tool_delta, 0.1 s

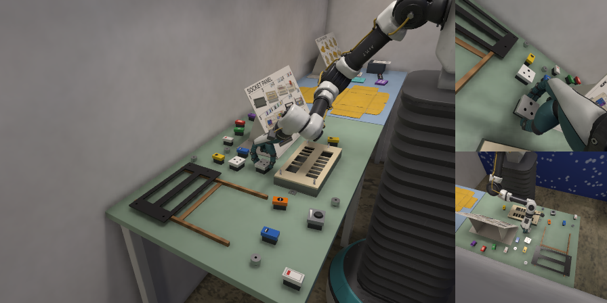R 108 565 927, 0 100 0, -76 0 65, 46, tips 15 16 124, 23 76 125, 6 77 125, -10 41 66, -21 39 60. Base. Camera 599, -2 48 87, 100 4 0

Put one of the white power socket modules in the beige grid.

R500500500500500500482t500505500i500494500m500494500r500500500l500500499
